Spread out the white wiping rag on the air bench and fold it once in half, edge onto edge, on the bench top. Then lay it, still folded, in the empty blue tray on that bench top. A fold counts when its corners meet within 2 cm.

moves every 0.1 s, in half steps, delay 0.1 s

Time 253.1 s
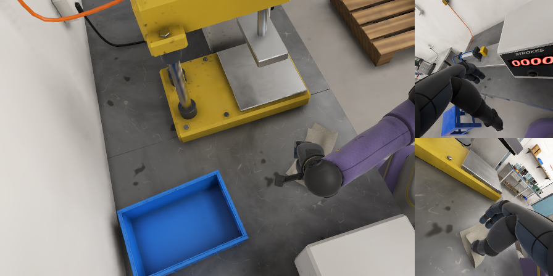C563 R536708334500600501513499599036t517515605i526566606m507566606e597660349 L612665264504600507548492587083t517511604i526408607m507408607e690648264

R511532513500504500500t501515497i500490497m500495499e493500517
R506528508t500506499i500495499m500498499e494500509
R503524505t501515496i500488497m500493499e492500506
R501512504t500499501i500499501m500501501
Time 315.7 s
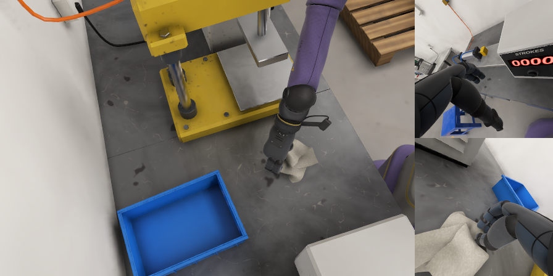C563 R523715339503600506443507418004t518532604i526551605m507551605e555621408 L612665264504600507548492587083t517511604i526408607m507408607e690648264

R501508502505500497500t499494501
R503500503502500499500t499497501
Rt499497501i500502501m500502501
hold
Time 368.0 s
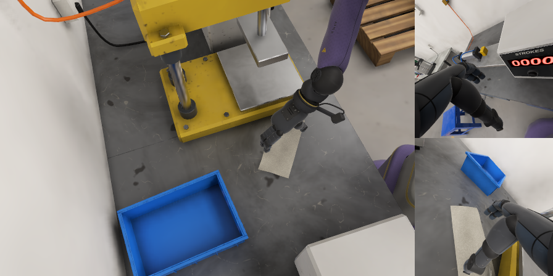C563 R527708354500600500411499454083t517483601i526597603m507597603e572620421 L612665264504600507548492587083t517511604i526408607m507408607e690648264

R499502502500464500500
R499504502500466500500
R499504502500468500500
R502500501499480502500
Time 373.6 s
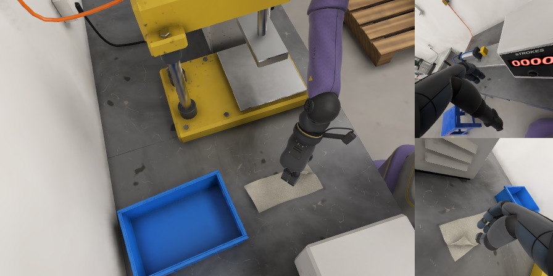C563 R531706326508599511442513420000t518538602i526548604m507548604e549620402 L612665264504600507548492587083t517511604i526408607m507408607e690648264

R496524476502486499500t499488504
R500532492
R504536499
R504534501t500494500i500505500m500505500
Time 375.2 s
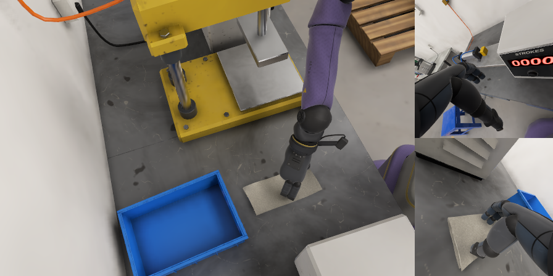C563 R533716326502600504450505413063t516505606i526583606m507583606e556627403 L612665264504600507548492587083t517511604i526408607m507408607e690648265

R508500510t500492500i500509499m500509499
R508498510498498499500t500492500i500508500m500508500
R508498510t501493500i500507500m500507500
R508498510t501502500i500507498m500508498
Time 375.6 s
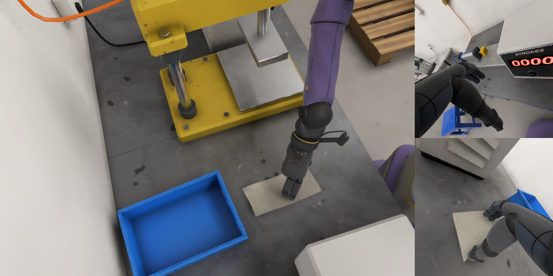C563 R534717328502600503452503413083t516495606i526595605m507595605e557626405 L612665264504600507548492587083t517511604i526408607m507408607e690648265

R505498505499500502500t501514502i500494501m500498500
R503494503t501526501i500483502m500491501
R501470502t501536498i500473502m500485502
R501446504500502500500t502536493i500473501m500487502
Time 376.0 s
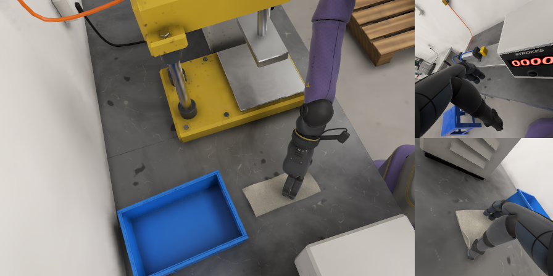C563 R534716329501600503452503413061t517512609i526589606m507589606e557625407 L612665264504600507548492587083t517511604i526408607m507408607e690648264

R495446511500512500500t502528488i500473499m500487502
R489462520498524499500t503526484i500467492m500480497
R483472526498532501500t498470504i500499500m500498500
R479476532499534502500i500507500m500507500
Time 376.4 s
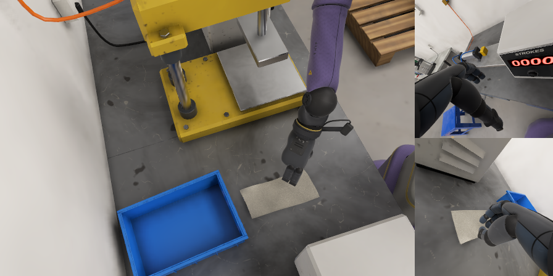C563 R532706332502600502441502419000t520548596i526560605m507560605e560621412 L612665264504600507548492587083t517511604i526408607m507408607e690648265

R479478534499536502500e535506524
R479478534498536501500e536508522
R481478534498536501500e537512518
R482478530499534502500e533512515
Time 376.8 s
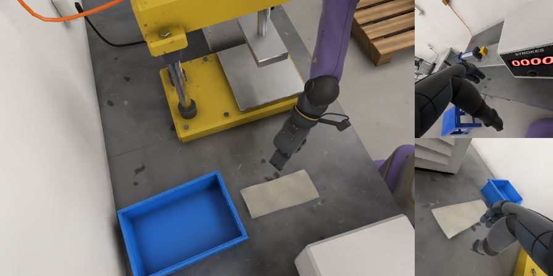C563 R527702340501600500421501438046t517510606i526571606m507571606e568623417 L612665264504600507548492587083t517511604i526408607m507408607e690648264

R489486518499520502500e521508508
Re508504502
R501498502
hold
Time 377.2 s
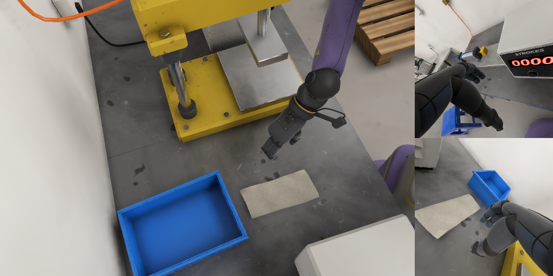C563 R524700343500600500414500448047t517509606i526571606m507571606e571624418 L612665264504600507548492587083t517511604i526408607m507408607e690648264

R499496496500502500500
R486500467499510502500
R474504435499518502500
R467504421500522500500
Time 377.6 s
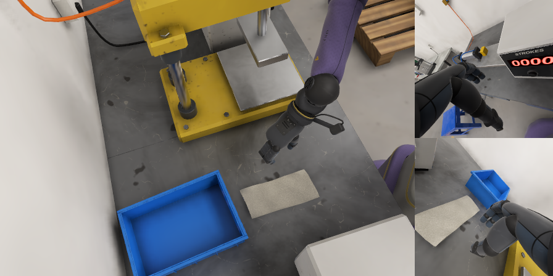C563 R521701336500600500411499454047t517509606i526571606m507571606e569630412 L612664264504600507548492587083t517511604i526408607m507408607e690648264

R465502420500524500500e478556418
R465502422500522500500
R467502427500520500500
R483500456499512502500
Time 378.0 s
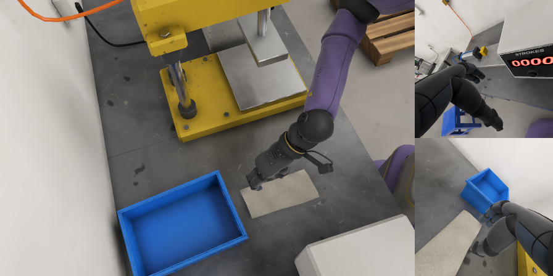C563 R513702319500600500405500470047t517509606i526571606m507571606e565642394 L612665264504600507548492587083t517511604i526408607m507408607e690648265

R498498485499504502500
R504498501
hold
hold
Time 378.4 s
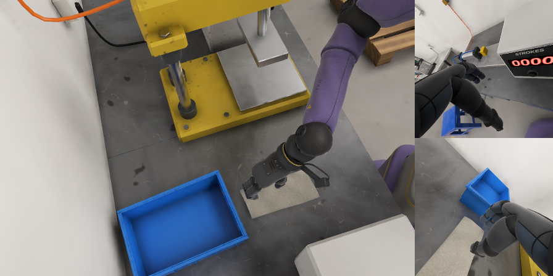C563 R512702317500600500404500472047t517509606i526571606m507571606e565643391 L612665264504600507548492587083t517511604i526408607m507408607e690648265

hold
R494526498t500504499i500498500m500499500
R487554494t500511499i500493499m500496500
R489556495t500505500i500497500m500498500
R495544497500502500500t500497500i500500501
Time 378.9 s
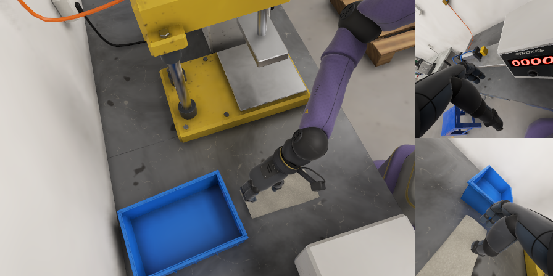C563 R510710316500600500404500472038t517515605i526568606m507568606e566646387 L612665264504600507548492587083t517511604i526408607m507408607e690648265

R498534499
R500526500m500501500
R500514500i500501500m500501500
hold
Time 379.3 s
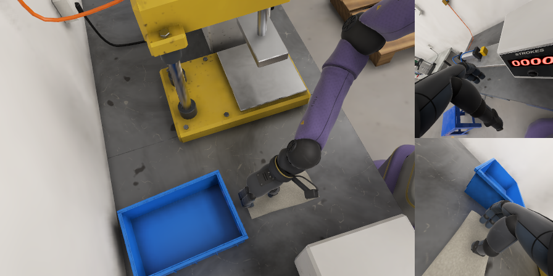C563 R508717315499600500404499473043t516510605i526569606m507569606e567647384 L613664264504600507548492587083t517511604i526408607m507408607e690648265

Ri500502500
Rm500502500
Rt501502500i500500501m500501500
Rt501513499i500492499m500496500
R505510505t502526496i500484497m500491499
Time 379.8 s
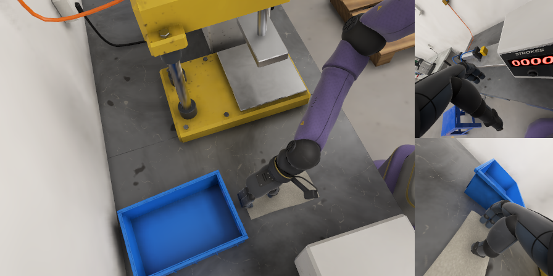C563 R508717315499600500404499473043t516510605i526569606m507569606e567647383 L613665264504600507548492587083t517511604i526408607m507408607e690648265

Rt504537488i500475491m500486497
Rt504535486i500474490m500486497
Rt502520491i500481493m500491498
Rt501508498i500488497m500496501
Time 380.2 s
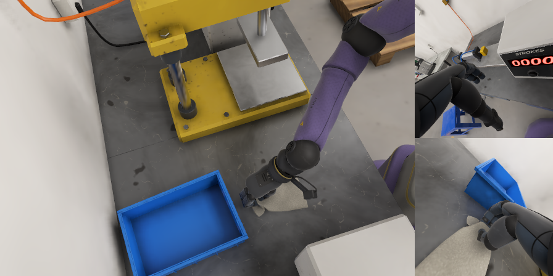C563 R508717315499600500404499473001t518537600i526553603m507553603e567648383 L612665264504600507548492587083t517511604i526408607m507408607e690648265

Rt501506498i500490497m500497500
Rt500498501i500497499m500501501
Rt499488504i500504502m500506502
Rt499484504i500507502m500507502
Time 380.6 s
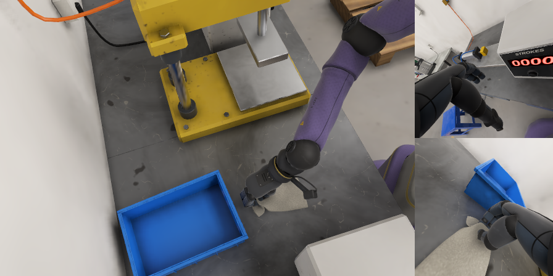C563 R508717315499600500404499473002t518535602i526553604m507553604e567648383 L612664264504600507548492587083t517511604i526408607m507408607e690648265

R507506504t499484504i500508503m500508503
Rt499485503i500508503m500508503
Rt499488502i500506502m500506502
Rt499490501
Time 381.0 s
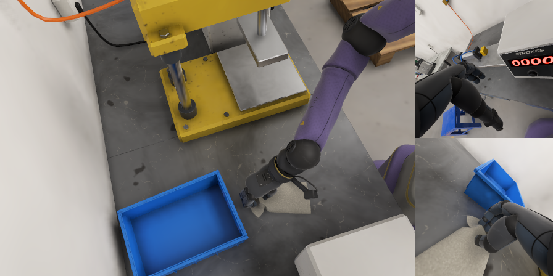C563 R508717315499600499404499473023t517521606i526560607m507560607e567647383 L613664264504600507548492587083t517511604i526408607m507408607e690648265

Rt500499500i500499500m500499500
Rt501508499i500496499
Rt502519496i500489497m500494499
Rt503530490i500482493m500490497
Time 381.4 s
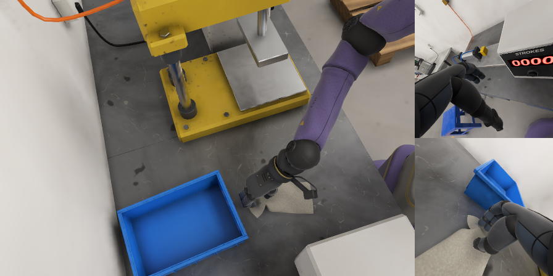C563 R508717315499600499404499473022t517521605i526559606m507559606e567647383 L613665264504600507548492587083t517511604i526408607m507408607e690648265

Rt503529488i500481492m500490497
Rt501515494i500488495m500496499
Rt501507498i500493498m500499500
Rt500503500i500496500m500500501
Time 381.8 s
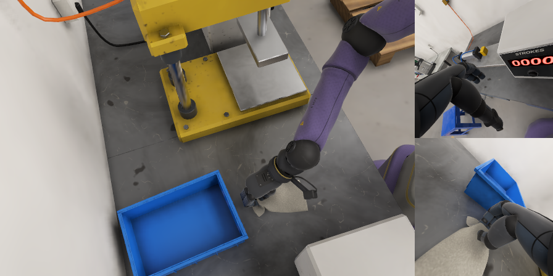C563 R508717315499600499404499473002t518535603i526553605m507553605e567648383 L613664264504600507548492587083t517511604i526408607m507408607e690648265

Rt500501500i500497500m500500501
Rt500499501i500498500
Rt500498501i500499500m500501501
Rt500506498i500494498m500498500
Rt502519492i500486494m500493498
Rt504529483i500478488m500489496
Rt504529482m500489495
Rt504529482i500478487m500488495
R507504504
R505494503t504529482i500477487
R501480502500502500500m500487495
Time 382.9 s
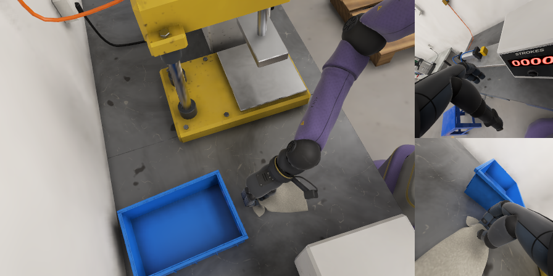C563 R509716315499600500404499473000t518536603i526552605m507552605e567647384 L612665264504600507548492587083t517511604i526408607m507408607e690648265

R499468502499502504500t504530482i500477487
R499460502498502506500e493490513
R499458502499504504500i500477486e491490512
R498460499499504504500i500476486m500487494
